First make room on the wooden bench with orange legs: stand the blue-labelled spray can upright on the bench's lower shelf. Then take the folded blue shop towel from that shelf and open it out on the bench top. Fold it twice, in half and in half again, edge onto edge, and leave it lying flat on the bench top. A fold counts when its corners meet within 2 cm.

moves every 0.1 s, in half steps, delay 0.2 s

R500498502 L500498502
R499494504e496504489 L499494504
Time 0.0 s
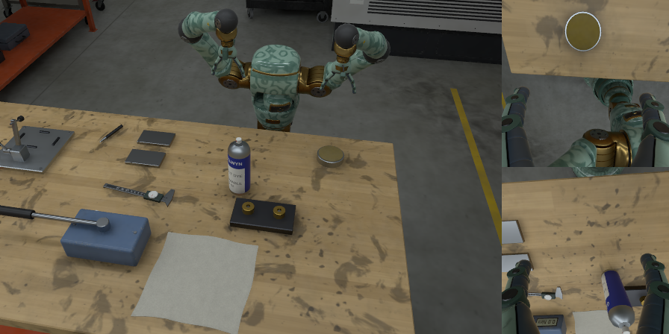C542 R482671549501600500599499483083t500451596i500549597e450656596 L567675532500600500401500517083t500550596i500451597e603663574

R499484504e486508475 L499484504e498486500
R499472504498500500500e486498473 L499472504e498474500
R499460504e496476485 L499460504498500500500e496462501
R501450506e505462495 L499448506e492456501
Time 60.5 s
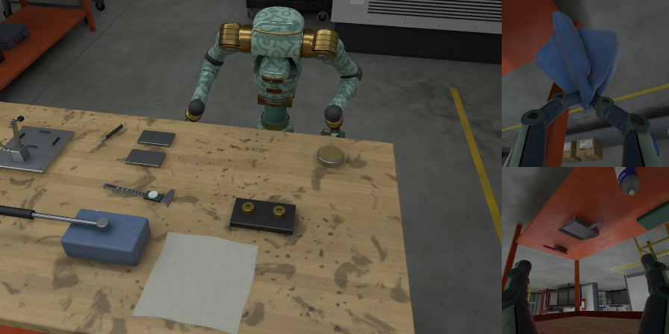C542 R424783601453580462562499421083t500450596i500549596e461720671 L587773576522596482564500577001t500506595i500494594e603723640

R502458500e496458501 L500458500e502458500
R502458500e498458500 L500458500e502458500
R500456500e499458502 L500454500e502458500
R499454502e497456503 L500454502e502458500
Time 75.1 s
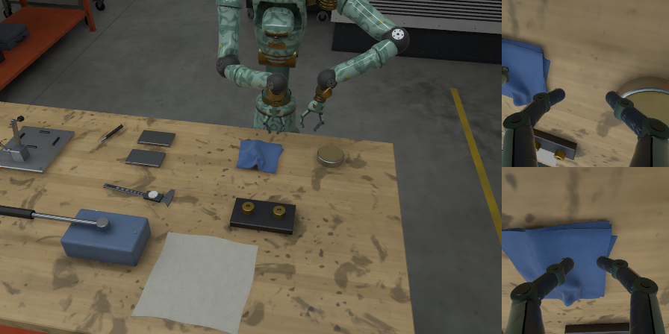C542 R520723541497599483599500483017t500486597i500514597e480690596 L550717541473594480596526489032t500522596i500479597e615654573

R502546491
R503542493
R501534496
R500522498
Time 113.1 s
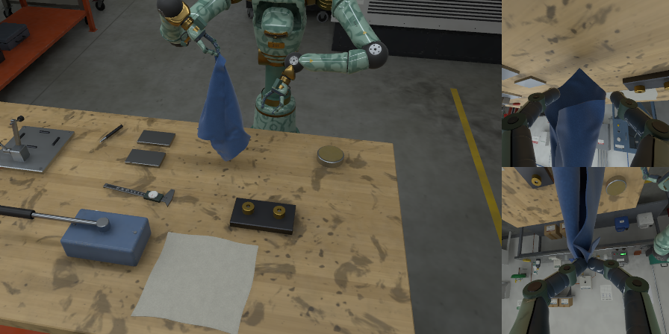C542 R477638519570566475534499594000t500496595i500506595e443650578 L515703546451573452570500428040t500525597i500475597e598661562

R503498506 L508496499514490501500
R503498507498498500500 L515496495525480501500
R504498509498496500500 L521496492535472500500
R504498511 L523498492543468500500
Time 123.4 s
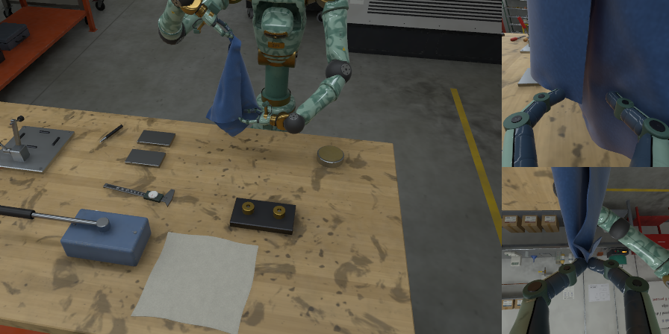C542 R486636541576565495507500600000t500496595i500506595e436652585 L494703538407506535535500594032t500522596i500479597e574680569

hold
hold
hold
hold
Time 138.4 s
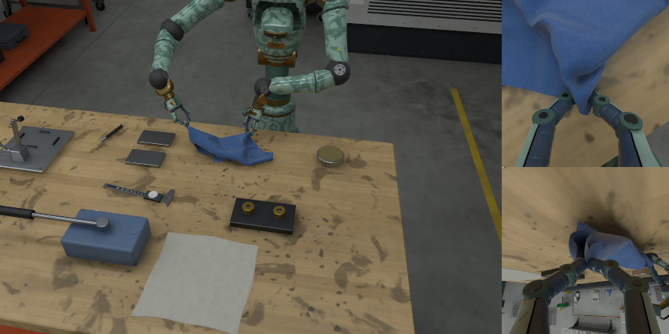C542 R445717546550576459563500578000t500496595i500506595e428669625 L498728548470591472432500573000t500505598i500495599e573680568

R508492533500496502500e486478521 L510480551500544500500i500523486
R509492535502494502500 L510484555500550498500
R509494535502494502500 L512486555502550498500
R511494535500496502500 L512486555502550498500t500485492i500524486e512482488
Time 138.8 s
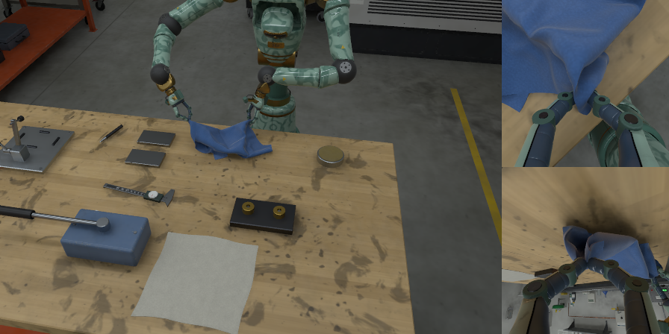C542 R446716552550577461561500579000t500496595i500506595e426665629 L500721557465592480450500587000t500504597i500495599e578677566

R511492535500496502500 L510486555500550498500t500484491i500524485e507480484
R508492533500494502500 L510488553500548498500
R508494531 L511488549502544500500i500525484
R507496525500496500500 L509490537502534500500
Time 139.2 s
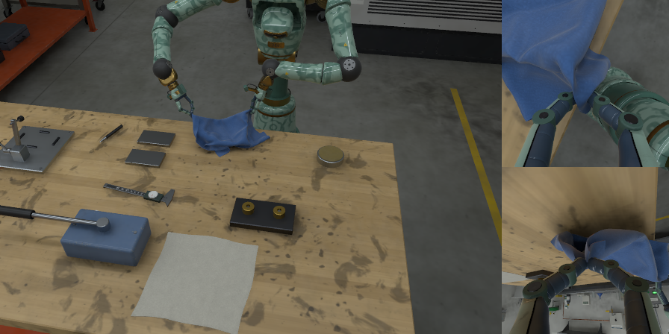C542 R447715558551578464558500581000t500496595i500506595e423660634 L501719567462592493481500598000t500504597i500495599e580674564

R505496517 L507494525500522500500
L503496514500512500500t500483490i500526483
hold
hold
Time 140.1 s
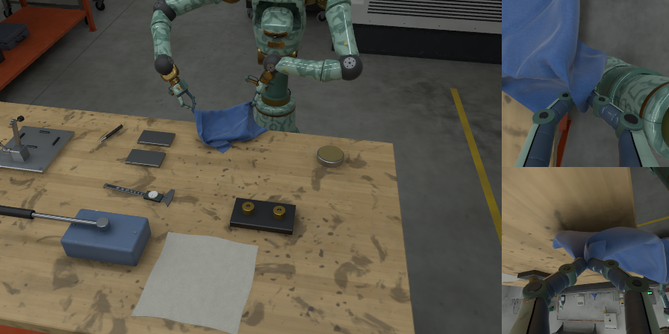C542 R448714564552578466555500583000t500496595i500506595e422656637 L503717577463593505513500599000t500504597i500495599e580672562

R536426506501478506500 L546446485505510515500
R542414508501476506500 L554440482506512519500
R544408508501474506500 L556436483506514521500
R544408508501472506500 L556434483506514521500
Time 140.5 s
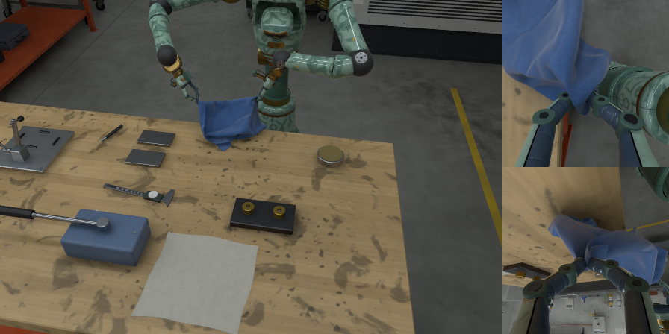C542 R452706565552580471548500588000t500496595i500506595e419649636 L508710576457590509518498598000t500504597i500495599e591667562

R544408508503472507500 L556436483506514521500
R544408508503474507500 L558436483506514521500
R544408508501474506500 L556436482506514521500
R542412508501474506500 L554438482506514521500
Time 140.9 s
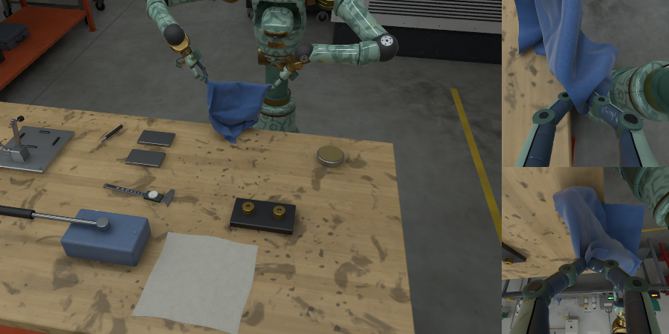C542 R463684566553584484527501596000t500496595i500506595e417644632 L521695571444581519529498596000t500504597i500495599e608655566

R538420507501476506500 L548442485506514519500
R530438507503482506500 L537456489505510515500
R520460507503488504500 L523470494504506509500
R509480504500494500500 L512484500
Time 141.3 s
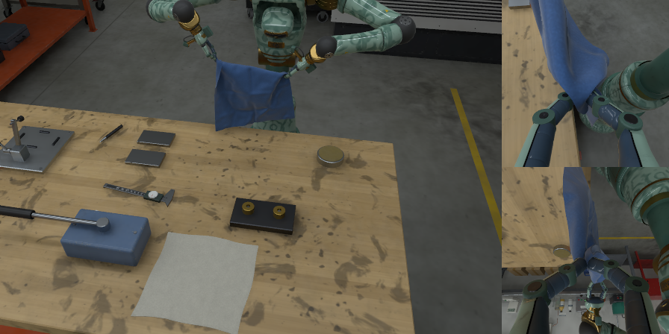C542 R470667568551586494511501599000t500496595i500506595e419649621 L531683568435572527537499593000t500504597i500495599e620645574

L505494503500502502500
R500498502
L498500502
hold
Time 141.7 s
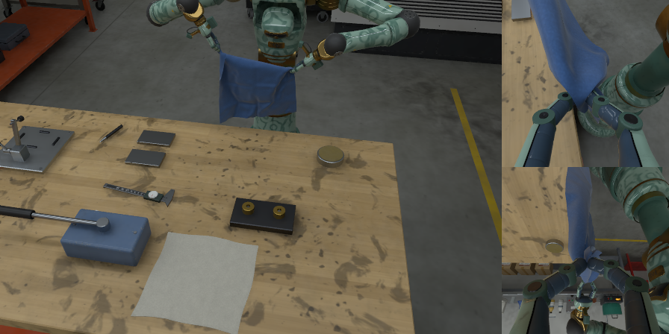C542 R474660569550587499503500600000t500496595i500506595e420650616 L535678567432567531541500591000t500504597i500495599e622643577

hold
hold
hold
hold
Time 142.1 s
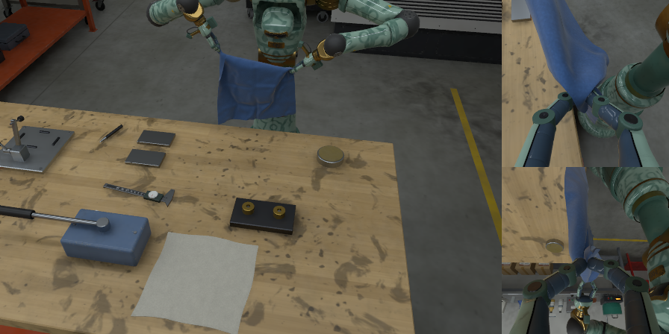C542 R474660568550587499503500600000t500496595i500506595e420650616 L535678566432567531541500591000t500504597i500495599e622643577

hold
hold
hold
hold
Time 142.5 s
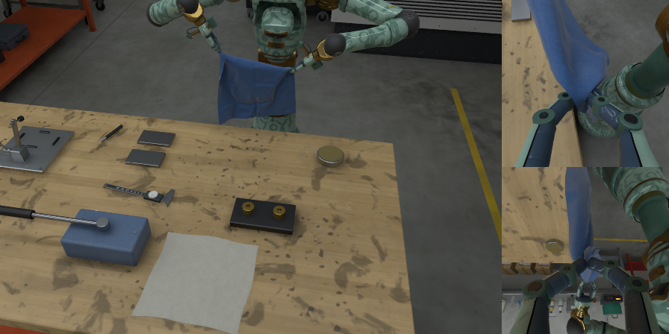C542 R474660568550587498503500600000t500496595i500506595e420650616 L535678567432567531541500591000t500504597i500495599e622643577

hold
hold
hold
hold
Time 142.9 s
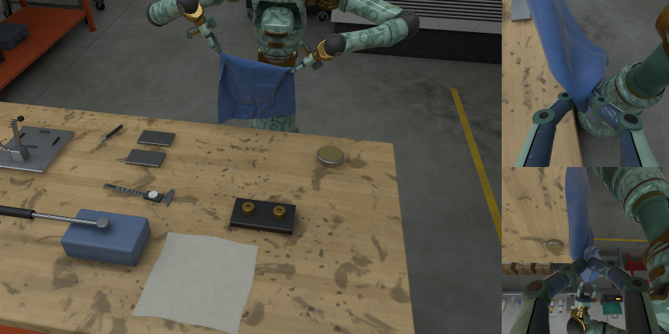C542 R474660568550587498503500600000t500496595i500506595e420650616 L535678567432567531541500591000t500504597i500495599e622643577

hold
hold
hold
hold
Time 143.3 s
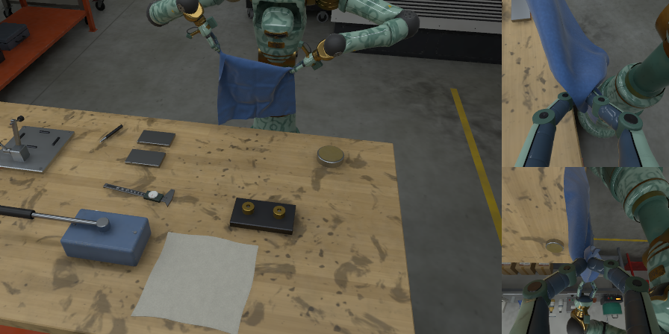C542 R474660568550587498503500600000t500496595i500506595e420650616 L535678567432567531541500591000t500504597i500495599e622643577

hold
hold
hold
hold
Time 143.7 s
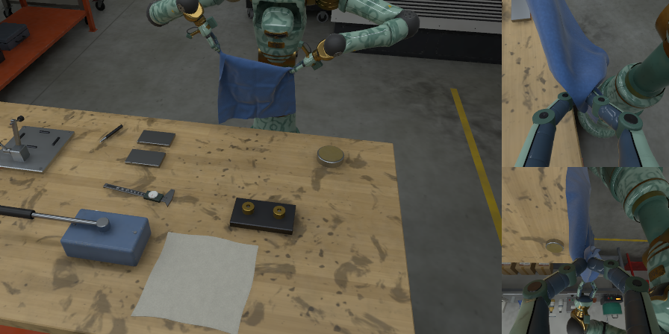C542 R474660568550587498503500600000t500496595i500506595e420650616 L535678567432567531541500591000t500504597i500495599e622643577

R501498504506512501500
R501498504516528499500
R500498502528548499500
R500500502538566499500
R500500502544578498500
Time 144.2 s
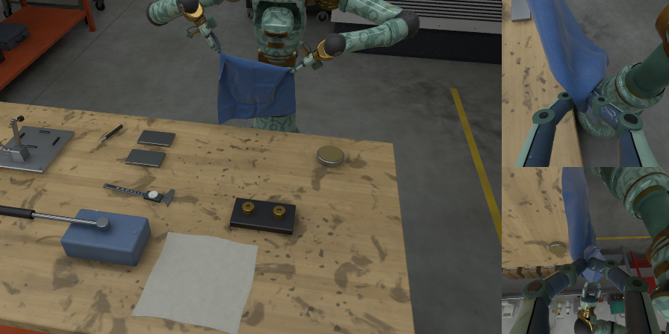C542 R474660569549587498513494599000t500496595i500506595e420650616 L535678567432567531541500591000t500504597i500495599e622643577

R500498502546584497500
R501498504548586497500
R503500504548586497500
R500500502549586499500
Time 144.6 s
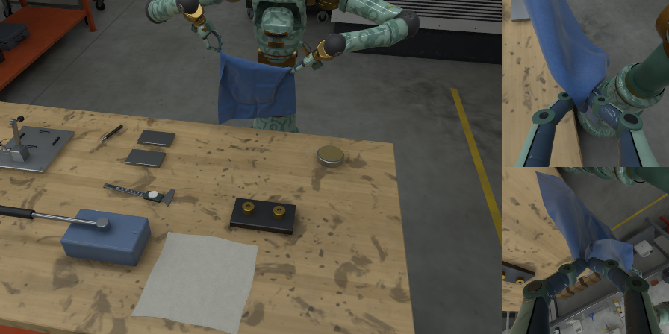C542 R474660568549587499561466571000t500496595i500506595e419647616 L535678567432567531541500591000t500504597i500495599e622643577

R500498502549586499500
R500498502548586497500
R500498502548584497500
R501498504548584497500
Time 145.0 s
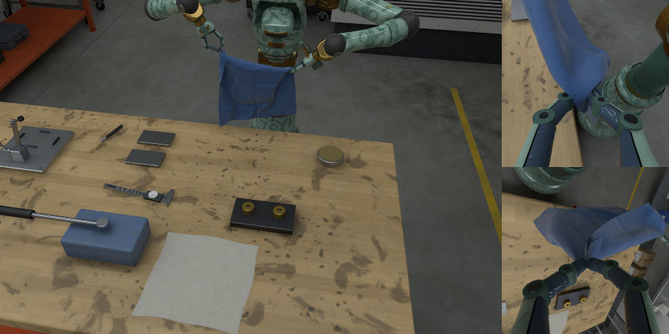C542 R474660568549587499587451506000t500496595i500506595e419645617 L535678567432567531541500591000t500504597i500495599e622643577

R501500504548586497500
R500500502546586497500
R500498502549586499500
R500498502549586499500
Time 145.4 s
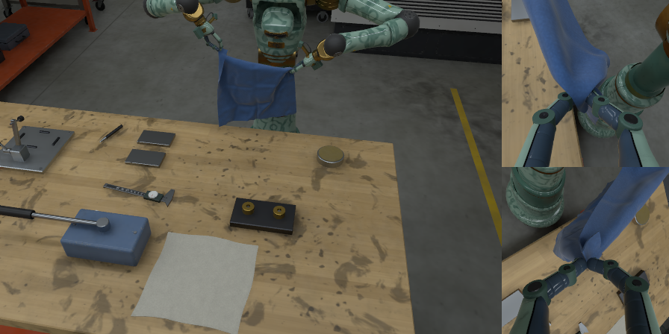C542 R474660569550587499568460438000t500496595i500506595e418643618 L535678567432567531541500591000t500504597i500495599e622643577

R500498502548586497500
R501500504548586497500
R501498504548586497500
R500498502546586497500
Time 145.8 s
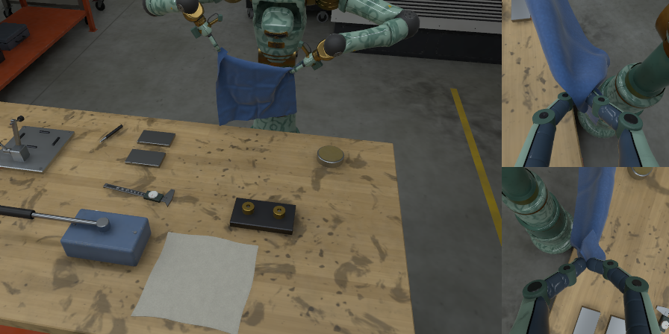C542 R474660568550587499514491401000t500496595i500506595e418642618 L535678566432567531541500591000t500504597i500495599e622643577

R500500502548586497500
R500500502549586499500i500485492
R500498502549584499500
R503498504546582497500
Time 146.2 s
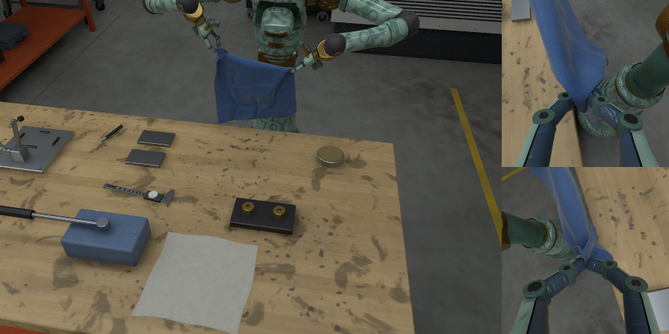C542 R474660568550587498453526415000t500496595i500505595e417640619 L535678567432567531541500591000t500504597i500495599e622643577

R501498504542576498500
R500498502532558498500
R500498502520538498500
R501500504510520500500
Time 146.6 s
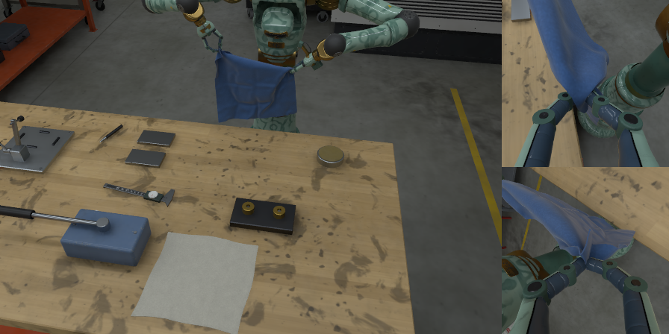C542 R474660568550587499419545462000t500496595i500505595e417639619 L535678567432567531542500591000t500504597i500495599e622643577

R501500504
hold
hold
hold
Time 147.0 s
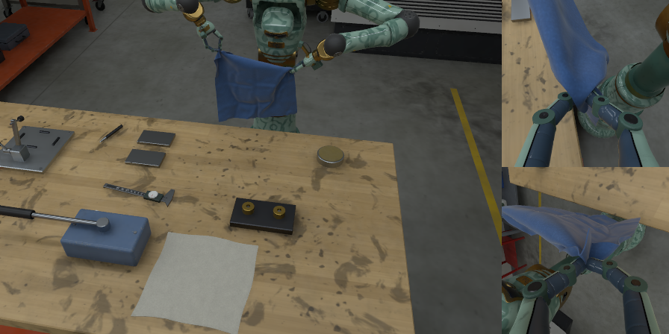C542 R474660569549587498413549489000t500496595i500505595e417639619 L535678567432567531541500591000t500504597i500495599e622643577

hold
hold
R498500502
hold
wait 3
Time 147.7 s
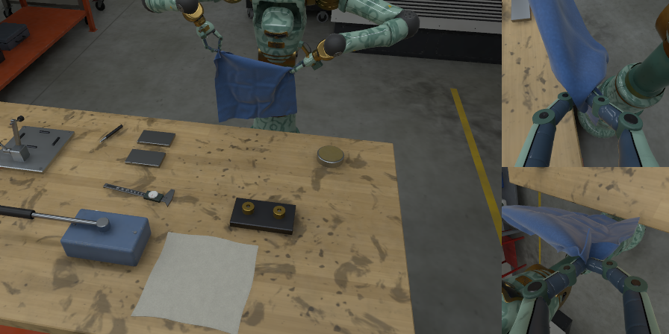C542 R474660568549587498414549489000t500496595i500505595e417639619 L535678567432567531541500591000t500504597i500495599e622643577

R502498512504498499500 L503498506
R506498521506494497500 L506498509
R509498535509490496500 L506498513
R508498545513488495500 L507500517
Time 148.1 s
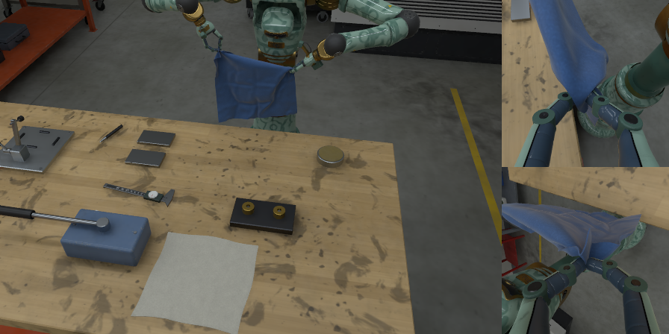C542 R474660570550587500414550489000t500496595i500505595e417639619 L535678567432567531541500591000t500504597i500495599e622643577

R509510547513486495500 L509512517500498500500
R508528541513486495500 L509528515500496500500
R505556526511490496500 L504554509500494498500
R502580512507492497500 L503576506500492498500e496518499
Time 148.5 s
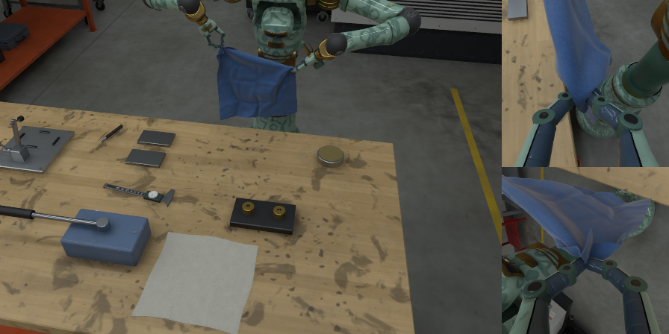C542 R476662579552584513417554486000t500496595i500505595e416637623 L537680570432567530541500591000t500504597i500495599e624642580

R500594500504494497500 L500588500500488500500
R498598490 L499590494500486500500
R495594474493502503500 L499584484500484498500
R494586458483506505500 L497574472500480498500
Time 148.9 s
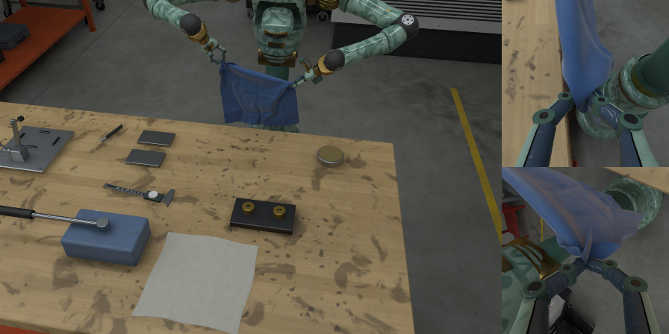C542 R476680580553582520419556484000t500496595i500505595e417641624 L537696570430567525534499594000t500504597i500495599e623646580

R491578443475508507500 L495566462500476498500
R488574433469510510500e514536477 L494560454500476498500
R487572431469512510500 L493556452498476498500
R487570429469512510500 L493554450498476500500
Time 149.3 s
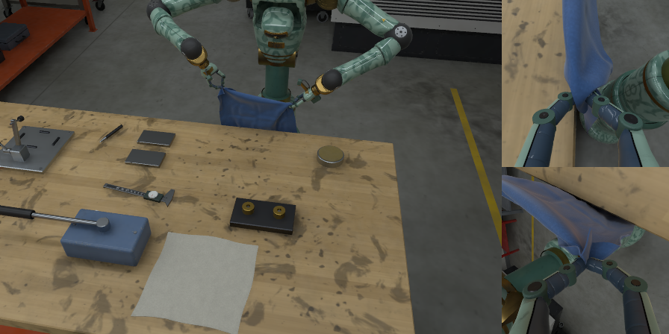C542 R474698570551586506416551480000t500496595i500505595e419650621 L536712563428568515519499598000t500504597i500495599e620654579

R488566425469512510500 L492548445500474500500
R487558419469512510500 L491540439500472498500
R486546413469512510500 L490528433500472498500
R485538409469512510500 L488520427500470498500
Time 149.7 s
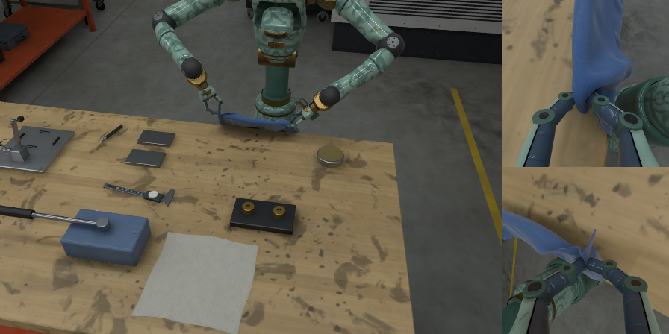C542 R471713553544588482411540478000t500496595i500505595e424659616 L534724551427568501500499600000t500504597i500495599e614661576

R485534407471512509500 L488514423500470498500e462510472
R482534406471512509500 L485512421500470498500e460508471
R484534405471512509500 L486514423500470498500e458512473
R485534407471510509500 L488514423500470498500e454514474
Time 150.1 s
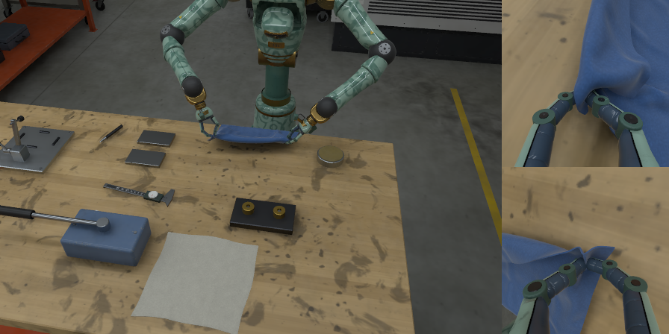C542 R468722532536584460407529478000t500496595i500505595e431667608 L532728534430569485479499598000t500504597i500495599e607664571

R485532409471510509500 L488514425500470498500e451512475
R486530413471512509500 L489514429500470498500
R488524427475510507500 L488512437500472498500
R489520443477508506500 L490508447498476498500
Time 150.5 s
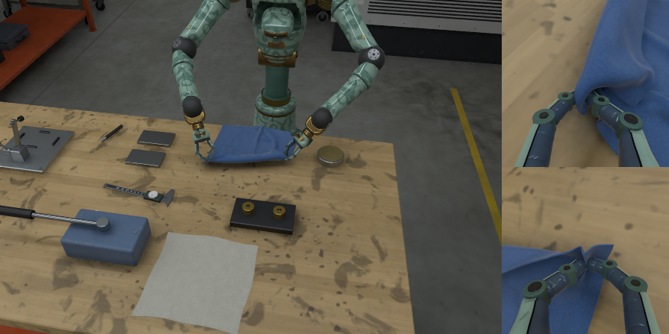C542 R464730511526576440404518480000t500496595i500505595e442674597 L529732517436570470457499590000t500504597i500495599e598667566

R493512463483508505500 L493504465498482500500
R496506480489506504500 L495502483500488500500
R499500494 L497500494
R500498500
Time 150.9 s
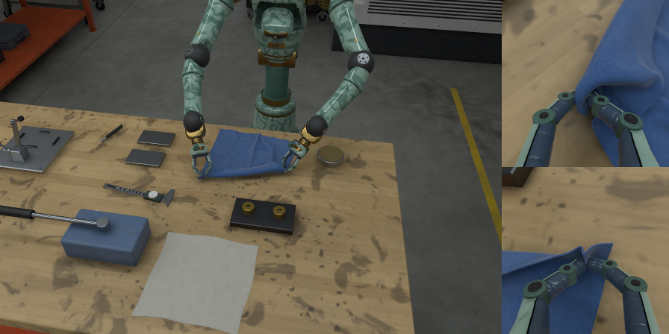C542 R462734499520567428402512484000t500496595i500505595e454676587 L527734506441571460444500583000t500503597i500495599e589669563

hold
R501496504
hold
hold
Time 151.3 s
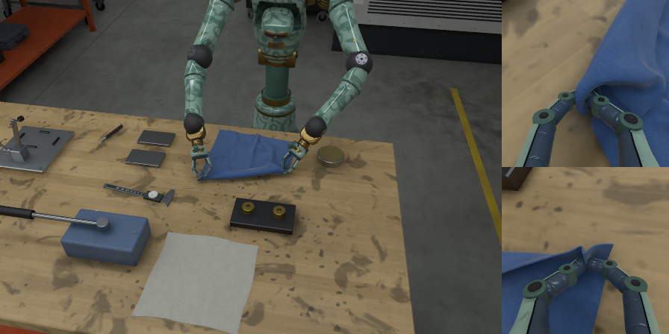C542 R462734498519566427402511485000t500496595i500505595e457676586 L527734505442571460443500582000t500503597i500495599e588669562

R501494506
L499496506
hold
hold
hold
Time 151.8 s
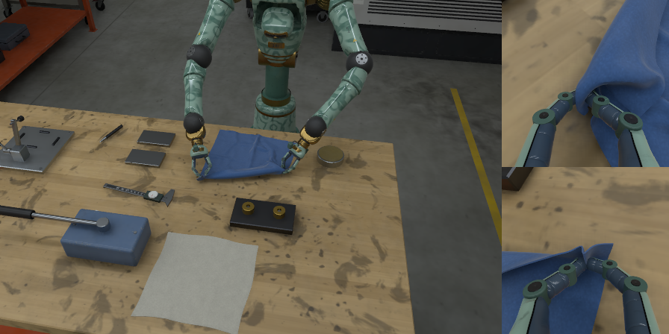C542 R462734498519566427402511484000t500496595i500505595e456676586 L527734505442571460443500582000t500503597i500495599e588669562

hold
Lt500485491i500525484
Lt500495496i500513492
Lt500508499i500496497
Lt500515500i500487498
Lt500515500i500485498
hold
Lt500503500i500494500
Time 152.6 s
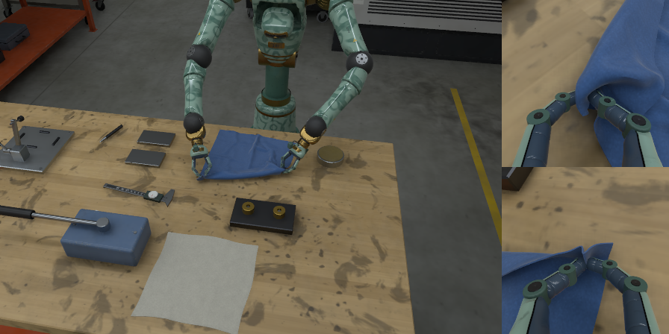C542 R462734498519566427402511484000t500496595i500505595e456676586 L527734505442571460443500582006t500510596i500493597e588669562

hold
hold
Li500501500
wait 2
L507492507
L516488511
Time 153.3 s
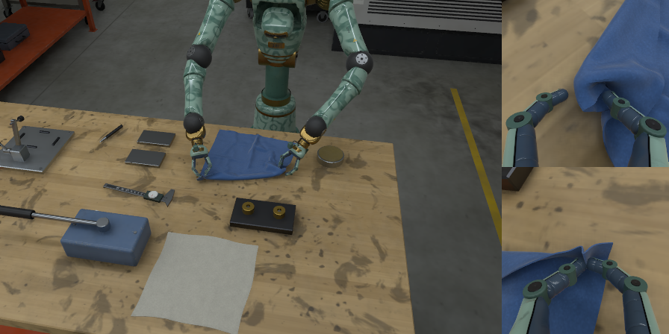C542 R462734498519566427402511484000t500496595i500505595e456676586 L527734505442571460443500582026t500519597i500481597e588669562

L529480515500498500500
L537474522500496500500
L529464535500494500500
L515456548500490500500
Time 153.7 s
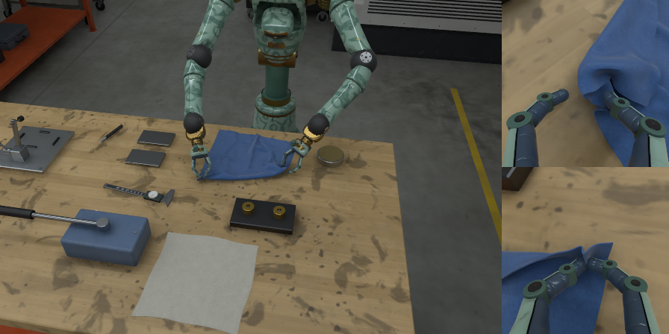C542 R462734498519566427402511484000t500496595i500505595e456676586 L530732507442571459442500582026t500519597i500482596e592668563

L498452555500484500500
L482452558500480500500
L466464555498478500500
R501496504 L456480549498476500500
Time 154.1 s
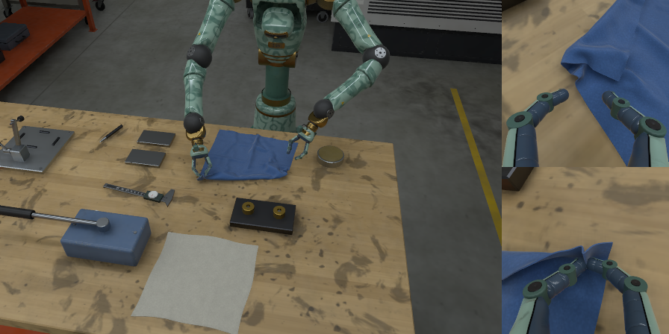C542 R462734498519566427402511484000t500496595i500505595e456676586 L535725514445571456438500578026t500519597i500482596e603668571

L460492536500480500500
L470498522500486500500e474522505
L484500511
hold
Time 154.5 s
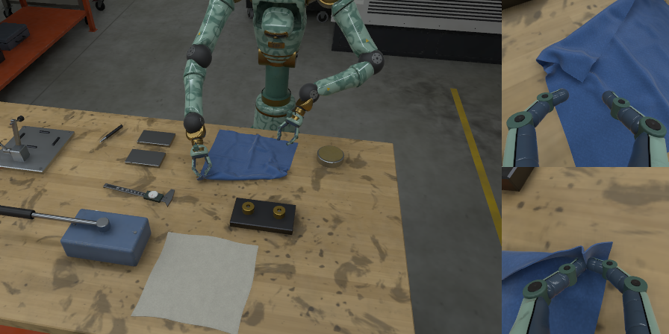C542 R462734499519566427402511484000t500496595i500505595e456676586 L526719525453571447425500566026t500519597i500482596e601676578

L499498504
hold
L498500502t500495500i500504500
L496508501500496500500
L492516500500490500500t500494500i500504500
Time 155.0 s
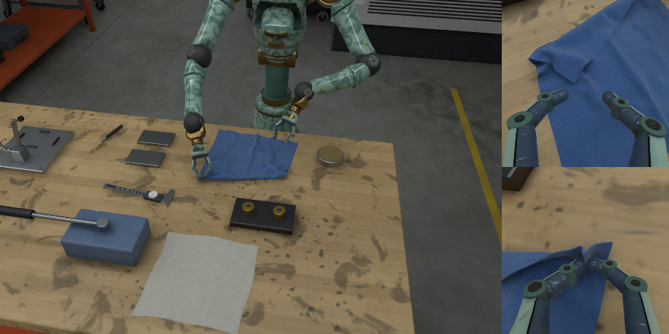C542 R462734499519566427402511484000t500496595i500505595e456675586 L524719526455571446423500564026t500519597i500482596e599678578

L485526497498482500500t500494500i500504500
L479534496498478500500t500495500i500504500
L479538494498478500500t500495500i500504500
L479538494498478500500t500495500i500504500
